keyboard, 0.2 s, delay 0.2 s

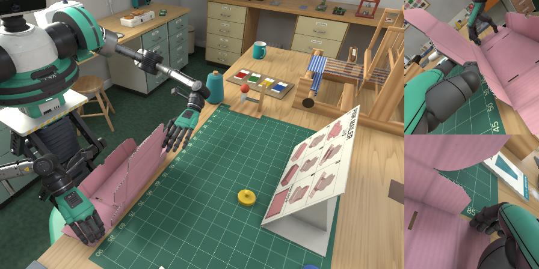R -312 719 436, 0 100 0, 76 0 -65, 71, tips 10 7 124, 21 94 126, 5 93 124, -12 95 121, -28 96 106. L -70 667 743, -13 95 -29, 40 32 86, 45, tips 53 -88 75, 26 -143 97, 4 -153 102, -17 -145 97, -40 -122 87. Base. Camera 1615, 2 64 77, 100 -3 0

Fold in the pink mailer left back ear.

R> z6 L> a17 w8 i1 q1
